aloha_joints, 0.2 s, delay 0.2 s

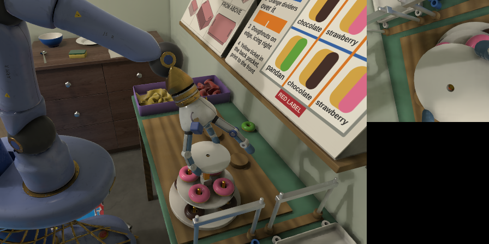R joints 18 5 22 113 -27 35 -135, 553 -30 200, 51 -20 -84, -78 32 -54, 130, tips 0 -82 147, 58 33 146, -61 35 146. Torso joints 416. Base. Camera 515 -483 619, -8 80 -59, 99 10 0
[0.309, 0.087, 0.383, 1.973, -0.476, 0.610, -2.362, 0.91, 0.000, -0.082, 0.147, 0.058, 0.033, 0.146, -0.061, 0.035, 0.146, 0.416, 0.000, 0.000, 0.000]

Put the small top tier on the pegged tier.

[0.304, 0.098, 0.379, 1.987, -0.498, 0.589, -2.337, 0.81, 0.000, -0.081, 0.147, 0.041, 0.031, 0.147, -0.043, 0.033, 0.148, 0.416, 0.000, 0.000, 0.000]
